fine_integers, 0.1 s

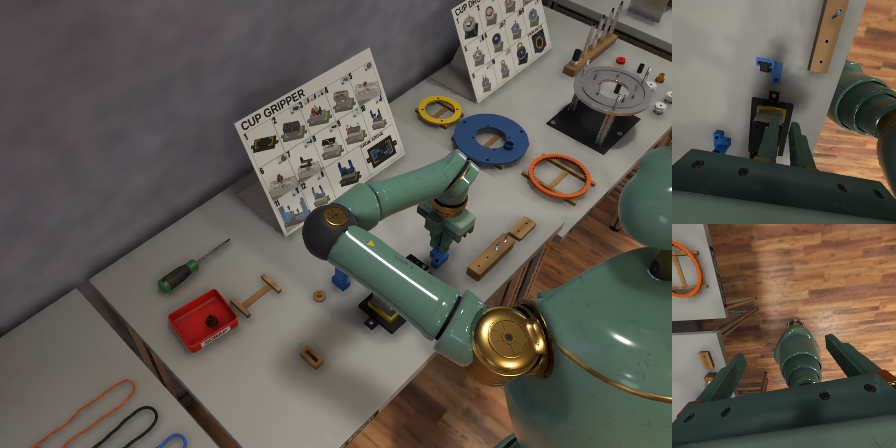R 330 -360 233, 0 0 -100, -77 -64 0, 110. L 419 177 141, 0 1 -100, -89 -46 0, 15. Base. Camera -325 598 1184, 62 -17 -76, -26 -97 0
32999,-35956,23294,28476,-13256,-35,11000,41852,17683,14122,-26757,16350,91,1541,0,0,0

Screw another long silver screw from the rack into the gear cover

32992,-35961,23257,28485,-13262,-61,11000,42671,13648,13879,-29775,10065,-52,1541,-13,2,2
